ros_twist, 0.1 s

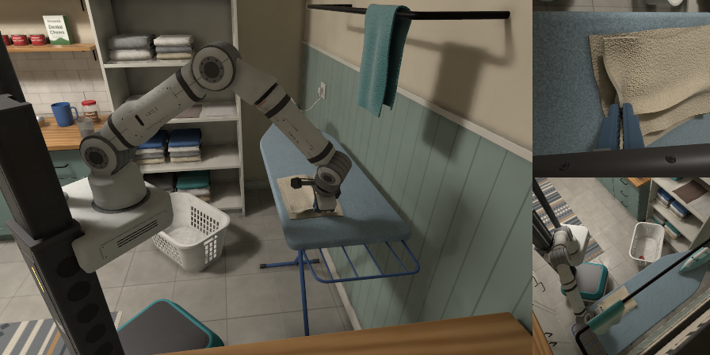R 431 -462 914, 36 35 -86, 62 60 50, 4. Camera -326 -847 1481, 69 53 -48, 61 -79 0

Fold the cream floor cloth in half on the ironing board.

twist: {linear: {x: -0.015, y: -0.017, z: -0.009}, angular: {x: 0.59, y: -0.67, z: 0.06}}
gripper: {position: 0.005}
